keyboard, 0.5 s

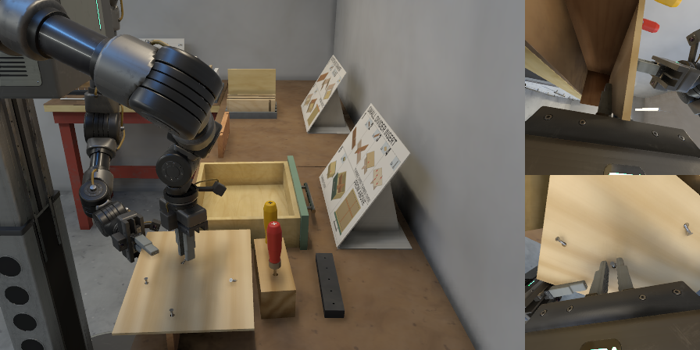R -165 555 796, 0 100 0, 68 0 -73, 16. L -248 581 827, 67 0 -74, 0 -100 0, 5. Base. Camera 1469, 0 42 91, 100 0 0

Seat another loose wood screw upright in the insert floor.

R> f7 w1 L> x5
